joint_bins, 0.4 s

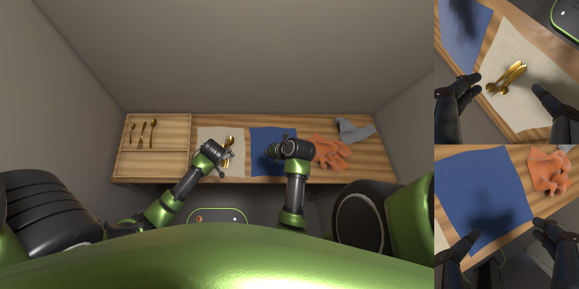R joints 10 -21 125 19 -86 96, 379 -286 135, 15 -38 -91, -36 -88 31, 86, tips 0 -52 145, 12 51 147, -12 51 147. L joints -39 -8 105 -8 -102 -21, 388 -25 77, 35 -42 -84, -39 75 -54, 84, tips 0 52 146, 12 -50 147, -12 -50 147. Torso joints 794. Base. Head 0 66. Camera 91 -1 916, 41 0 -91, 0 -100 0

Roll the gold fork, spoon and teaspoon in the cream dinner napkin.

129 149 109 138 117 125 101 128 140 128 128 116 128 128 117 128 132 129 129 156 126 179 102 128 117 128 128 140 128 128 140 128 128 128 128 128 128 128
